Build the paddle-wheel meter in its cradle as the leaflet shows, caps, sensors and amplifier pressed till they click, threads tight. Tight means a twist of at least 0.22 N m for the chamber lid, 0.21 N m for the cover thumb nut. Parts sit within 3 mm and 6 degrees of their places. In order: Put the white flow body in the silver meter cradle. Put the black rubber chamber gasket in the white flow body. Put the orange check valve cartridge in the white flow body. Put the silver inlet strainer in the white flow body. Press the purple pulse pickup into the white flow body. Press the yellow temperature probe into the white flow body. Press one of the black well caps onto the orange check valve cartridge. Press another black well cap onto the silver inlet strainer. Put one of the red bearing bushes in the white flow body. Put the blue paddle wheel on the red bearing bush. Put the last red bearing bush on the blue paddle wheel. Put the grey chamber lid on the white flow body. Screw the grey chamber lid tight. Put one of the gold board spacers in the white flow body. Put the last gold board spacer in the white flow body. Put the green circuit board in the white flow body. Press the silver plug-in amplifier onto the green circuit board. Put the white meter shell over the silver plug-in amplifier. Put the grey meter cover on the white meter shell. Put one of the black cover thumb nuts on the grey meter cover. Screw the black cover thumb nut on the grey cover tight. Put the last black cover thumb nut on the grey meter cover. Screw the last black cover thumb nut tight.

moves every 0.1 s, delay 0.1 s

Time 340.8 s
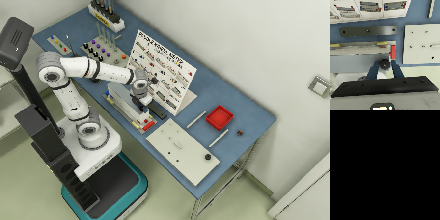C556 R473811465500600500578500437037e395708442

R500500500500446500500
R500500500500446500500
R500500500500446500500
R500500500500446500500
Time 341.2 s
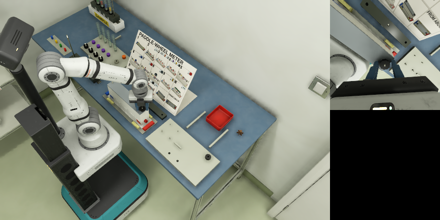C556 R473811465500600500600500509037e395708441

R500500499500446500500
R500500500500446500500
R500500500499446500500
R500500500499446500500
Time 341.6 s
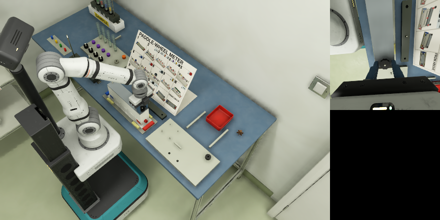C556 R472811465500600500565499576037e394708441

R500500500500446501500
R500499500500446501500
R500500500500446500500
R500500500500446500500
